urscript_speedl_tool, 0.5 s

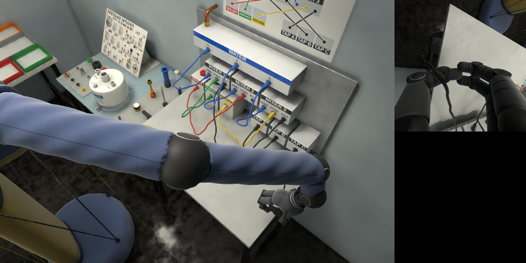R 209 1066 421, -35 91 23, -79 -42 46, 0, tips 0 -8 157, 15 3 159, -15 3 159. Base. Camera 1961, -5 80 60, 100 6 0

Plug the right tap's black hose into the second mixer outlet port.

speedl(in_tool([0.017, -0.012, 0.014, 0.01, 0.00, -0.01]), a=5)
rq_move(255)
set_thumb([0.000, 0.000, 0.000])
set_index([0.000, 0.000, 0.000])
set_middle([0.000, 0.000, 0.000])
set_base([0.000, 0.000, 0.000])
